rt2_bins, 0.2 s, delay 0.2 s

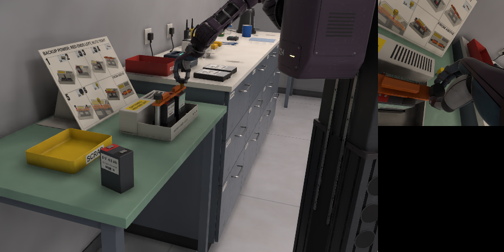R 294 -491 148, 0 0 -100, 58 -82 0, 23, tips 13 21 104, 20 56 106, 5 57 105, -8 34 55, -18 33 50. Base. Camera 548 866 484, -19 -92 -35, -98 19 4

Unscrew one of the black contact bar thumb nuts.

0 128 128 128 128 128 201 237 128 129 127 128 126 127 129 127 127 128 128 127 128 128 127 128 128 128
